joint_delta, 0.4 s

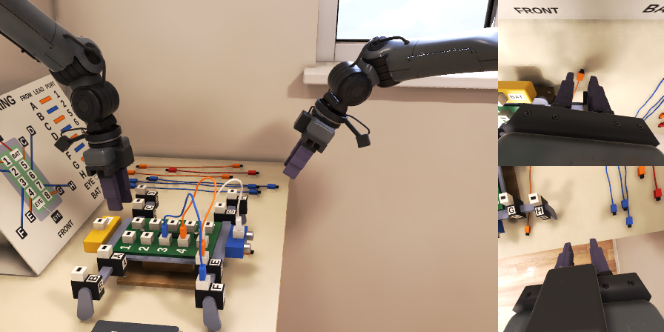R joints 30 16 -58 76 -56 -28 21, 407 44 112, 0 50 -86, 100 0 0, 32. L joints 25 63 -69 89 -48 -16 1, 313 388 61, -2 -13 -99, 99 -17 0, 27. Torso joints 661. Base. Camera -531 21 504, 92 11 -38, 12 -99 0

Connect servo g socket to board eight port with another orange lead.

L498494498492504500496500 B500500500
